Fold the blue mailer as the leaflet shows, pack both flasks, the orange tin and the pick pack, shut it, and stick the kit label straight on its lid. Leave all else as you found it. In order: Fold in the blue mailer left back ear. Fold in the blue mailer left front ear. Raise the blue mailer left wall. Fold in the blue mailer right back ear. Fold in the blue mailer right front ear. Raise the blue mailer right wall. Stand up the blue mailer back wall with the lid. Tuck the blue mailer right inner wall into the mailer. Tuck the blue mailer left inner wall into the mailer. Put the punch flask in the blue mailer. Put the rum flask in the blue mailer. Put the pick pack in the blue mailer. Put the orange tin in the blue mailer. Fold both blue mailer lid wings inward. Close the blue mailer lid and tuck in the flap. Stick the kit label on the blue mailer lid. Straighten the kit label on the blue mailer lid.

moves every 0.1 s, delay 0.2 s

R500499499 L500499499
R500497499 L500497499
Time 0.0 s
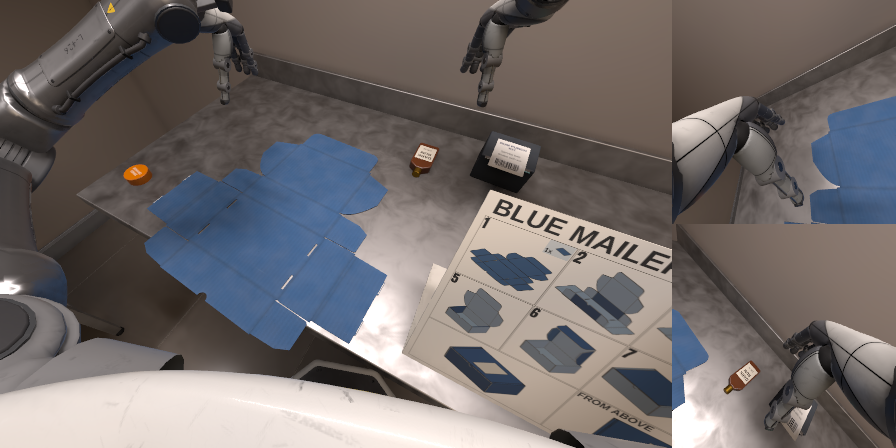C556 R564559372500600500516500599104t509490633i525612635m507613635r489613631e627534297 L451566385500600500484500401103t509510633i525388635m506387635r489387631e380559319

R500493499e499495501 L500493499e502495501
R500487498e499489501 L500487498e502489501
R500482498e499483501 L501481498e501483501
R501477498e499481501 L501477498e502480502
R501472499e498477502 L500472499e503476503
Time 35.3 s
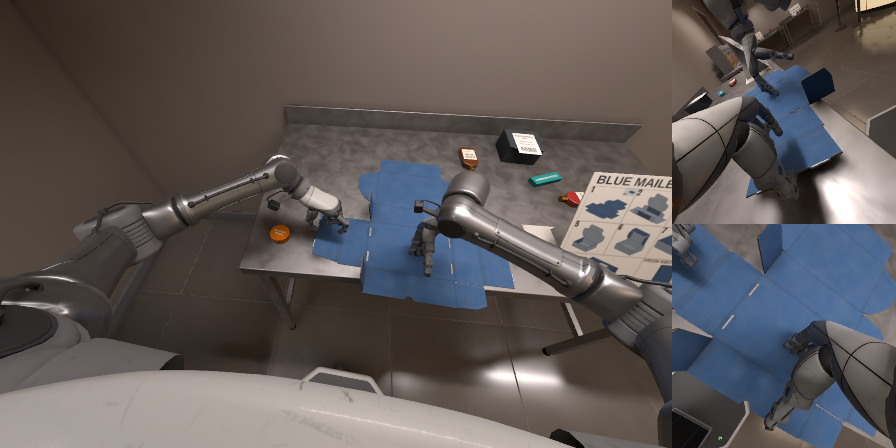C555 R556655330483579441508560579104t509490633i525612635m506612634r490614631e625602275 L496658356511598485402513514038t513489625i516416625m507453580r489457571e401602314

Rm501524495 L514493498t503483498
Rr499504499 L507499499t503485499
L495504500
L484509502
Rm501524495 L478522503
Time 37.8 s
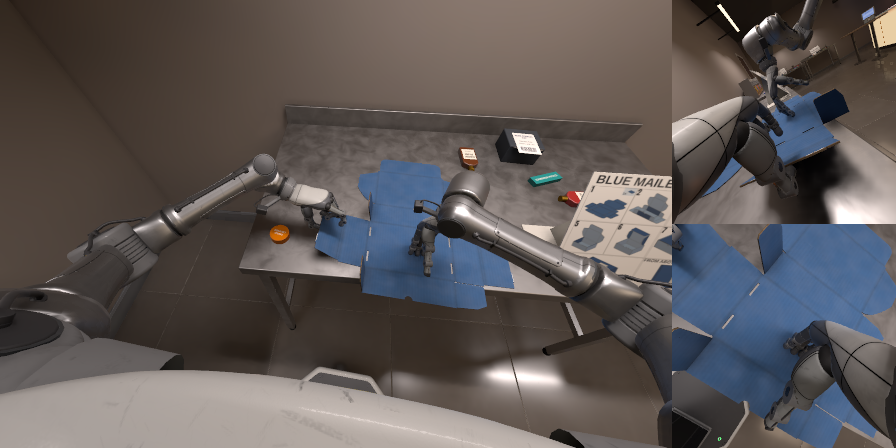C555 R555655330483579442507560579104t509490633i525612635m506612635r489613631e624602275 L497651356540590481410542509033t514484625i516416625m507453580r489457571e398608307

Rr496505499 L533469494
L539474493t501498500
L543479493500500500500
L545485493
Rm505524494 L545490492
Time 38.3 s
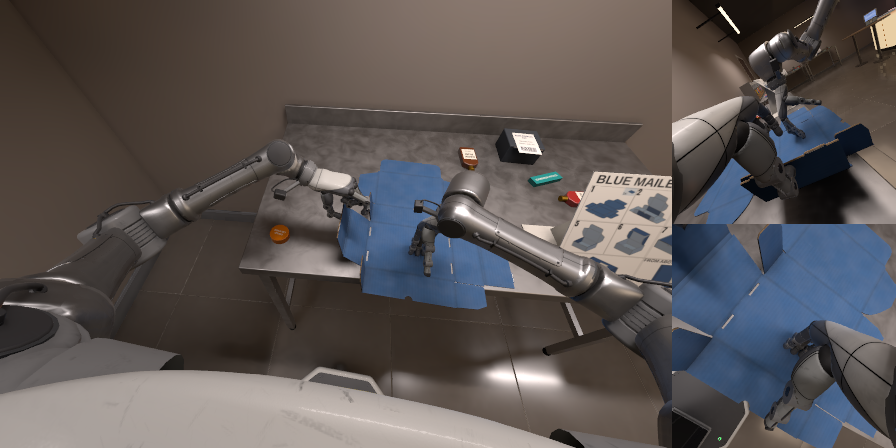C555 R555655330483579442508560579104t509490633i525612635m506612635r489613631e624602275 L513636353540590481410542509033t514484624i516416625m507453580r489457571e402603314

L543496492
L540501493t501498500
Rm506524494 L534505494
L527507495
Rr495506499 L516505497
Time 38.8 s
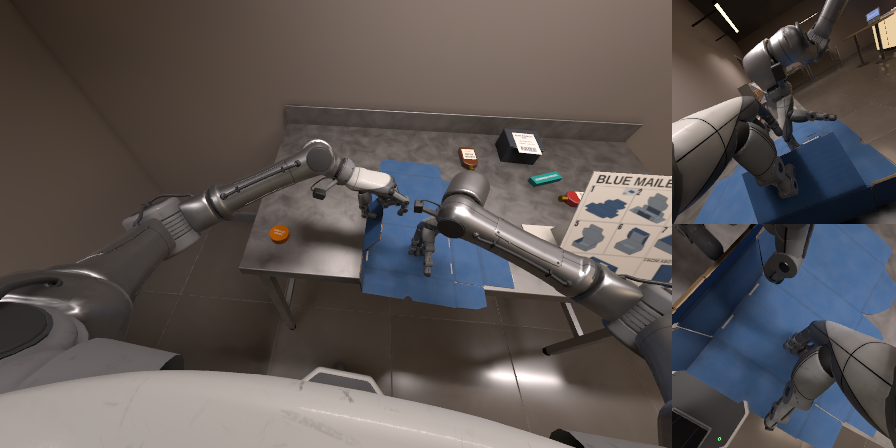C555 R555655330483579442508560579104t509490633i525612635m506612635r489613631e624602275 L535632350539590480409541509031t514482624i516416625m507453580r489457571e417604320

L503501500
L485496503
Rm505524494 L471491505t500501500
L464489507e471489498
L464489506
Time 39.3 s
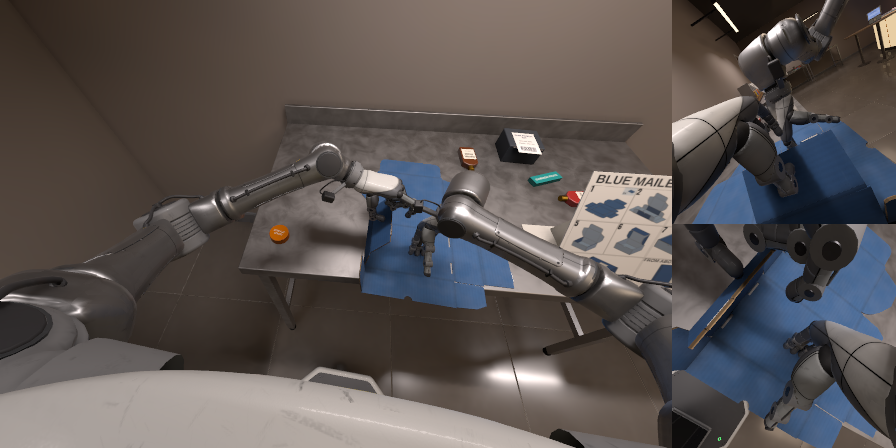C555 R555655330483579442508560580104t509490633i525612635m507612635r489613632e624602275 L536633349539590481409542509031t514482624i516416625m507453580r489457571e420606321

Rm504524494 L465491506
L466494506
L467495506
R500510495r495506498 L470495505500500501500
R500504495 L486492503500496505500
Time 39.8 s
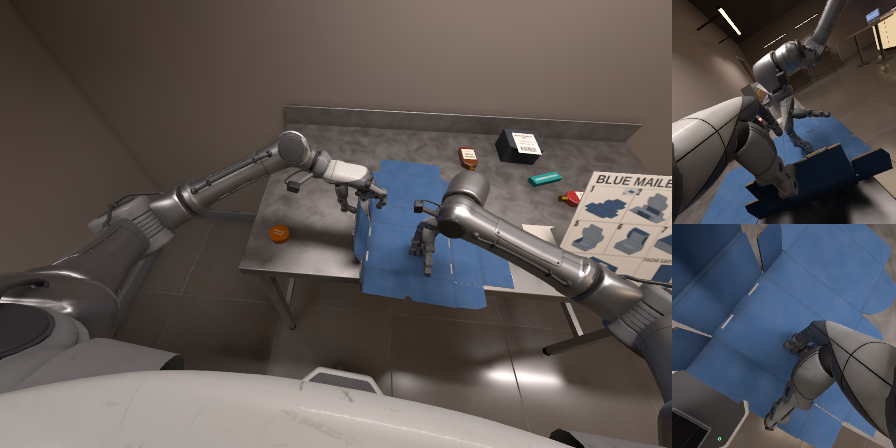C555 R555655330483579442508560579104t509490633i525612635m507612635r488613632e624602275 L518628353540590481410542509032t514483624i516416625m507453580r489457571e406601318

R500495495 L504487502500492510500
R500478497m503522495r498504499 L513485501500491512500
R500465499m502516496r503498501 L513485499501491511500
R500471499m498492503r504495501 L507490498501494507500
Rm497481505r504495501 L502495497
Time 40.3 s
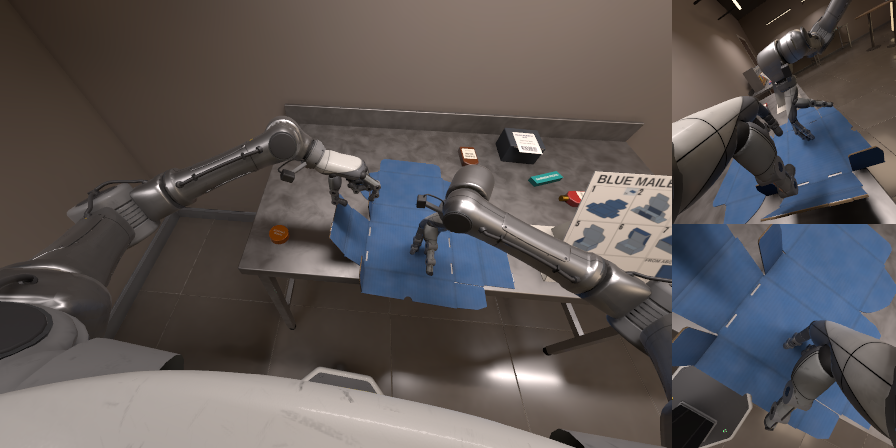C556 R555649328482577439507563577104t509490633i525612635m510634630r484619630e625600274 L514623353529594485404529499032t514483624i517416625m507453580r489457571e400595318

Rm497481504r502497501
Rm498488502
hold
hold
L500500498
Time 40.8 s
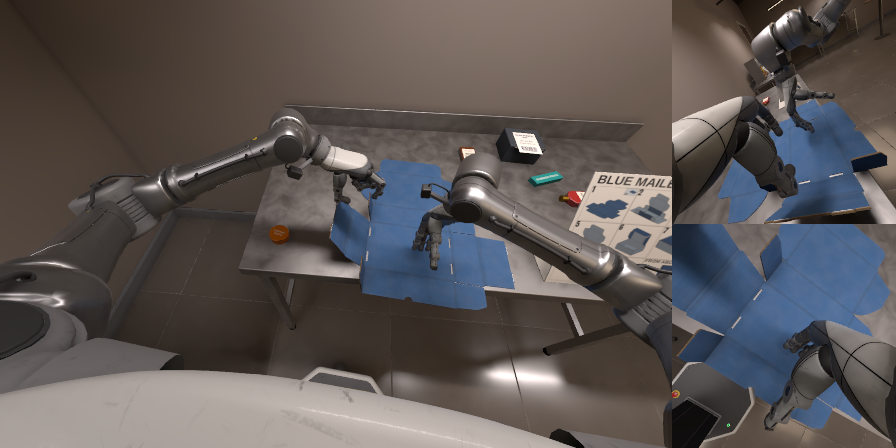C556 R555644328481576438506564576104t509490633i525612635m507614635r488614631e626597276 L515621353526596487403525496032t514483624i517416625m507453580r489457571e402592321

hold
R500500499
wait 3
Lt500501501i500499501m500500501
Lt499505505i501492506m499499512r500501505
Lt497515510i503482510m498488535r499498528
Lt496521509i504480508m499456550r499477552
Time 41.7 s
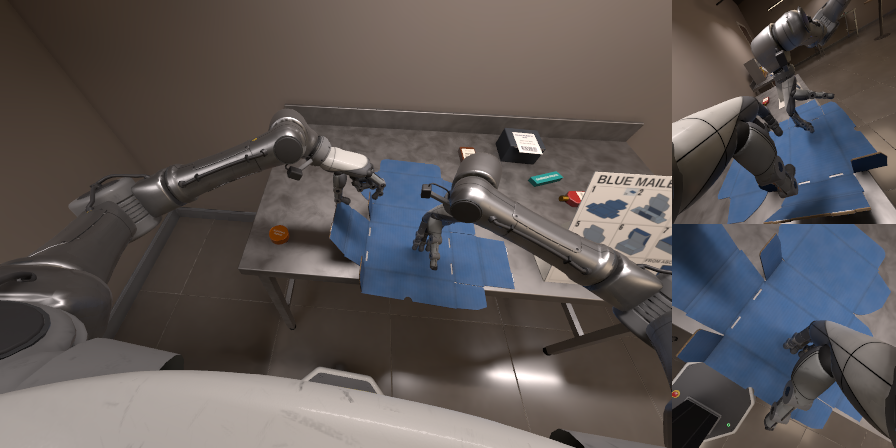C556 R555644328481576438506564576104t509490633i525612635m506613635r488613631e626598276 L515621353526596487403525496032t514483624i516415626m507453580r489457571e401592320

Lt496521504i506485504m500443542r500438553
Li506494501m501453519r501438531
Lt499506499i504495499m501475502r501455507
Lm501487499r500481498
hold
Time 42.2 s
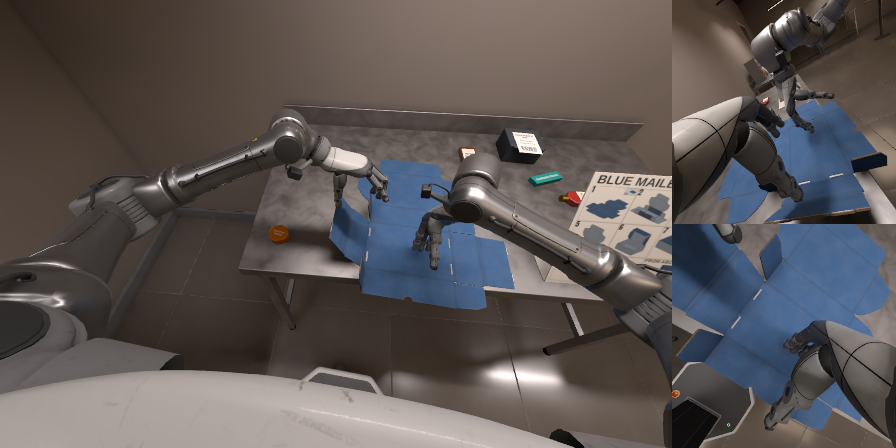C556 R555644328481576438506564576104t509490633i525612635m506613635r488613631e626598276 L515621353526596487403525496096t509508634i523391636m506400636r488406633e401593320

Rm500499500 Lm500496500
Ri497500500m499484499r500492501
Ri494500500m498457486r499459495
Ri493500499m500441461r499437471
Ri494500499m501454449r500443445
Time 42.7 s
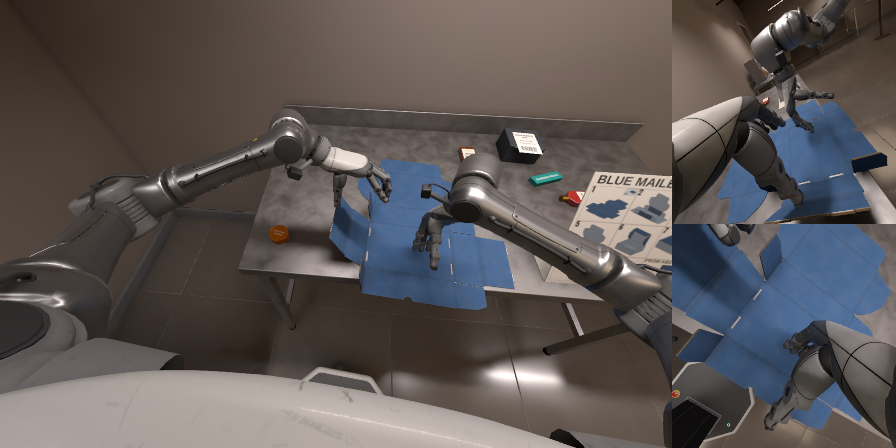C556 R555644328481576438506564576104t509490633i524612635m506609635r488612632e626598276 L515621353526596487403525496103t509510633i524392636m506387635r488387631e401593320

Rm502479461r499471451
Rr501494470
Rm500499495r502498492
Rr501501495
Rm500500499
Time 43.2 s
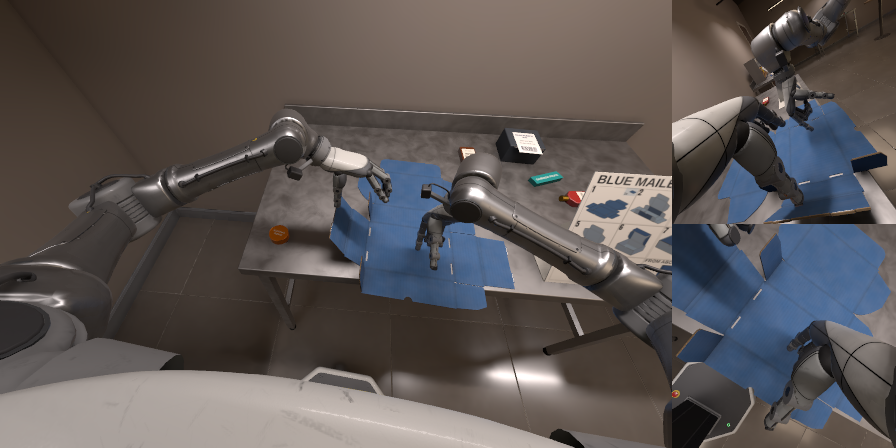C556 R555644328481576438506564576074t509490633i516612634m506547582r488543576e626598276 L515621353526596487403525496103t509510633i524392636m506387635r488387631e401593320

hold
hold
R511496513506495500500t500503500i500497501 L505499490497494504500
R523493528512490501500t501506501i500490502 L511500482494488508500
R529492534515488501500t501509500i500488501 L516500478493485510500
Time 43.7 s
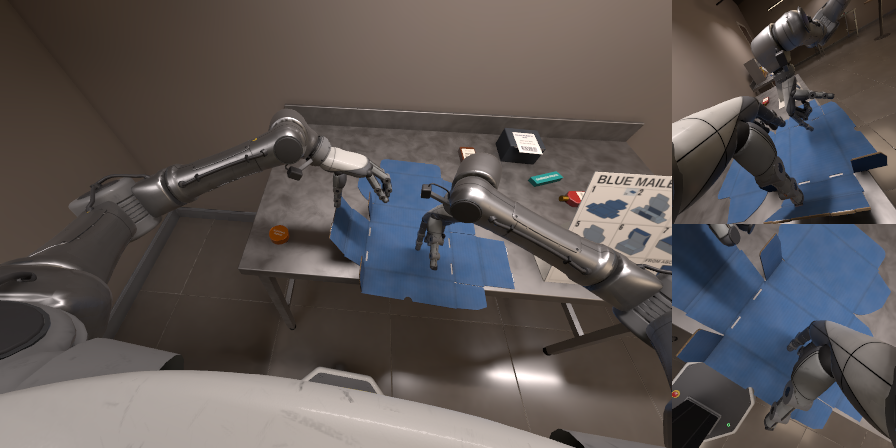C556 R555644329481576438506564577073t509490633i516612634m506547580r489544571e626598276 L515621353525596486403525495103t509510633i524392636m506387635r488387631e401593320

R530493533516488501500t501510500i500487500 L516500479493485510500
R530494531516488501500t502510500i500489497 L516501480492486510500
R531495530516488501500t502510498i500490494 L516502482492486510500
R533499528516488501500t502511494i500494495 L516503484493486510500
R534504524515488501500i500495495 L515505485493486509500
